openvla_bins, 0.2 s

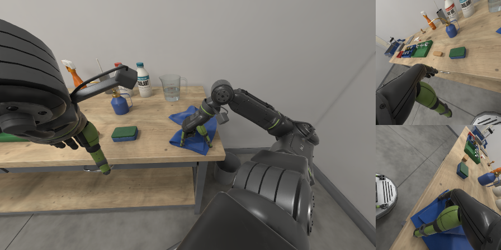R 27 68 509, 12 77 62, -99 10 7, 70, tips 44 -13 120, 21 100 126, 6 44 70, -10 41 63, -21 40 57. L -210 64 285, 0 78 63, 73 43 -53, 96, tips 15 12 123, 21 -106 124, 4 -106 125, -13 -107 122, -28 -104 102. Head -47 39. Camera 394, 0 -78 -63

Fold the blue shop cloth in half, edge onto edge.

128 128 128 128 128 128 142 116 145 131 128 128 128 128 128 128 128 128 128 128 128 128 128 128 128 128 128 128 255 128 128 128 128 128 128 128 128 128 128 128 128 128 128 128 128 128
